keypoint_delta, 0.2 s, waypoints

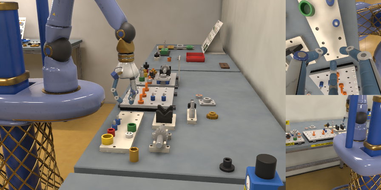R -62 366 1116, 1 100 1, -58 0 81, 34, tips 0 -25 147, 22 13 147, -22 12 147. Base. Camera 446, 0 30 95, 100 1 0

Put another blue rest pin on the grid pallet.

R485501477495499502502499496t500500500i500500500m500500500 B500500500
